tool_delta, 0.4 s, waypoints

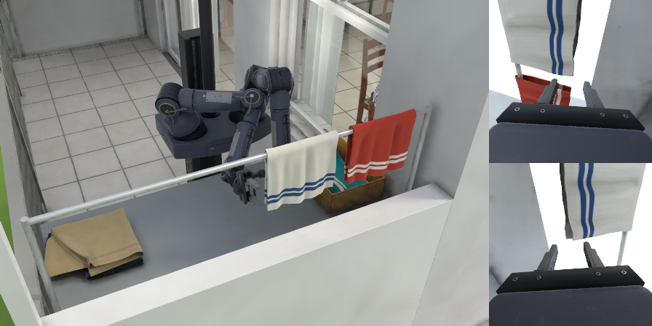R 42 1101 1273, 41 -30 -86, -13 -95 27, 51. L 236 1104 1375, 42 -30 -86, 13 95 -28, 51. Base. Camera 2143, 0 60 80, 100 0 0

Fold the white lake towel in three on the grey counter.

R500504507475500499501 L500499502525500500500 B500500500
